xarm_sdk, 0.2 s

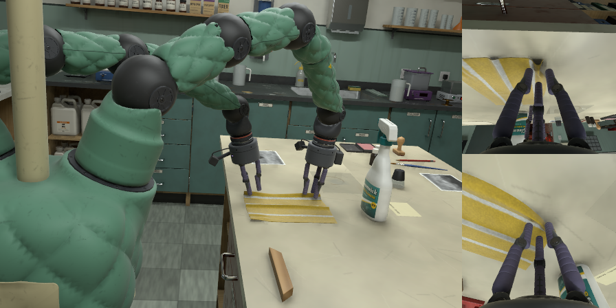R 439 -633 28, 3 9 -100, 87 -50 -2, 25. L 444 -455 29, 4 -28 -96, 87 48 -11, 26. Camera -775 -280 498, 95 -8 -29, -6 -100 7
right.set_servo_cartesian([438.9, -633.4, 28.3, -179.1, -5.4, 60.0])
right.set_gripper_position(209)
left.set_servo_cartesian([443.6, -455.1, 28.5, -173.8, 15.1, 120.4])
left.set_gripper_position(214)

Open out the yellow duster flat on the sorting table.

right.set_servo_cartesian([445.3, -630.4, 31.1, -179.1, -5.4, 60.0])
right.set_gripper_position(242)
left.set_servo_cartesian([449.2, -457.5, 31.7, -173.7, 15.0, 120.4])
left.set_gripper_position(244)
